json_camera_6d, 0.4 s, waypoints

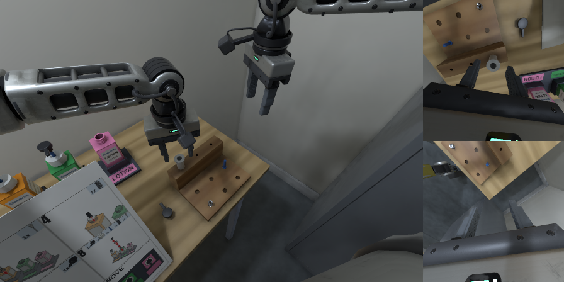R 110 -96 459, 0 66 75, -31 -71 63, 60. L -84 33 490, 0 67 75, -96 21 -18, 50. Base. Head -17 49. Camera 535, 0 -66 -75
{"right": {"position": [0.110, -0.096, 0.459], "rotation": [-0.951, 0.230, -0.207, -0.309, -0.713, 0.630], "gripper": 0.060}, "left": {"position": [-0.084, 0.033, 0.490], "rotation": [0.275, 0.717, -0.641, -0.961, 0.206, -0.182], "gripper": 0.050}, "base": [0.000, 0.000, 0.000], "head": [-0.301, 0.850]}

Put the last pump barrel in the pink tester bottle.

{"right": {"position": [0.110, -0.096, 0.459], "rotation": [-0.951, 0.229, -0.207, -0.309, -0.713, 0.630], "gripper": 0.060}, "left": {"position": [-0.084, 0.035, 0.493], "rotation": [0.274, 0.717, -0.641, -0.962, 0.206, -0.180], "gripper": 0.050}, "base": [0.000, 0.000, 0.000], "head": [-0.300, 0.850]}
